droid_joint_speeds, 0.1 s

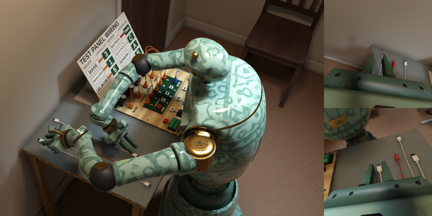R joints 82 5 -98 71 154 -101 107, 356 54 53, -74 20 -64, 26 96 -1, 23. L joints 98 31 -113 90 34 -50 -70, 699 135 107, 80 -16 -57, -14 -99 8, 23. Torso joints 229. Base. Camera 179 982 1433, 5 -65 -76, -98 -18 9

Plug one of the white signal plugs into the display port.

[-0.15, -0.04, 0.06, -0.16, -0.02, -0.10, -0.04, 0.79, 0.00, -0.10, -0.09, -0.15, -0.11, 0.10, -0.20, 0.79, 0.000, 0.000, 0.000, 0.00]
